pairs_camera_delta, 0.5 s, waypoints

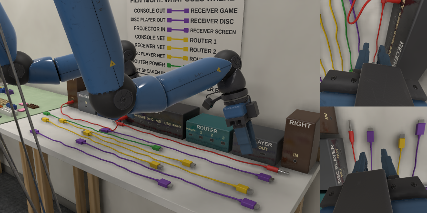R 233 105 827, 29 95 12, -49 25 -83, 33. L -92 20 1112, 10 87 49, 66 -42 62, 22. Base. Camera 426, 0 -96 -29

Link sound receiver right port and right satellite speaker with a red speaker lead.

R: position x=+36 y=+22 z=-1 rotation rx=-0.6 ry=+5.5 rz=+1.2 | L: position x=+30 y=+13 z=+4 rotation rx=-0.2 ry=-4.2 rz=-2.9 | base forward=+0 left=+0 turn_left=+0.0
